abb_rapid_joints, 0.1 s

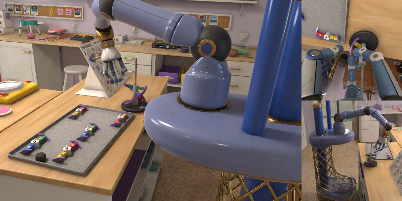R joints 11 71 -58 68 46 83 51, 449 -334 908, -29 12 -95, -42 -91 1, 19, tips 0 -30 146, 10 6 146, -10 6 146. Torso joints 590. Base. Camera 84 736 1270, 17 -91 -38, -98 -20 4
MoveAbsJ [10.8,71.1,-57.6,67.8,45.5,83.4,50.7], vmax, fine, tool0;
g_MoveTo 19.0;
Set_thumb [0.0,-29.7,146.0];
Set_index [10.0,5.6,146.4];
Set_middle [-9.8,5.6,146.5];
Set_torso [590.0];
Set_base [0.0,0.0,0.0];

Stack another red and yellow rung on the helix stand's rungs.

MoveAbsJ [5.4,69.6,-57.7,75.1,49.1,82.5,59.0], vmax, fine, tool0;
g_MoveTo 19.6;
Set_thumb [0.0,-30.0,145.9];
Set_index [9.9,5.4,146.6];
Set_middle [-9.8,5.4,146.7];
